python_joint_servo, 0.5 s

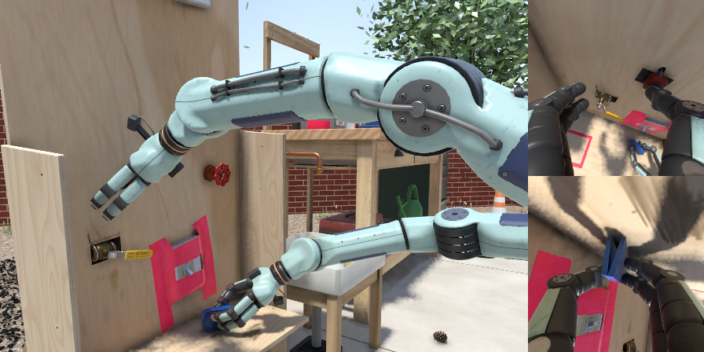R joints 13 87 48 39 -54 25 -146, 978 -52 44, 68 47 -56, -69 68 -27, 18, tips 0 -19 175, 15 22 178, -15 20 178. L joints -11 54 -15 41 -20 34 115, 992 218 387, 84 -2 -54, 25 -87 42, 99, tips 0 61 177, 15 -60 178, -15 -60 178. Torso joints 25. Camera 299 706 477, 58 -81 -7, -81 -58 1
right.servo_j([0.235, 1.523, 0.842, 0.676, -0.944, 0.432, -2.545])
right.gripper.move(0.018)
right.move_thumb(0.000, -0.019, 0.175)
right.move_index(0.015, 0.022, 0.178)
right.move_middle(-0.015, 0.020, 0.178)
left.servo_j([-0.200, 0.950, -0.257, 0.719, -0.345, 0.593, 2.006])
left.gripper.move(0.099)
left.move_thumb(0.000, 0.061, 0.177)
left.move_index(0.015, -0.060, 0.178)
left.move_middle(-0.015, -0.060, 0.178)
torso.move(0.025)

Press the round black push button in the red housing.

right.servo_j([0.235, 1.522, 0.841, 0.677, -0.944, 0.431, -2.543])
right.gripper.move(0.003)
right.move_thumb(0.000, -0.011, 0.173)
right.move_index(0.015, 0.011, 0.175)
right.move_middle(-0.015, 0.011, 0.175)
left.servo_j([-0.225, 0.900, -0.282, 0.823, -0.345, 0.538, 2.050])
left.gripper.move(0.102)
left.move_thumb(0.000, 0.063, 0.177)
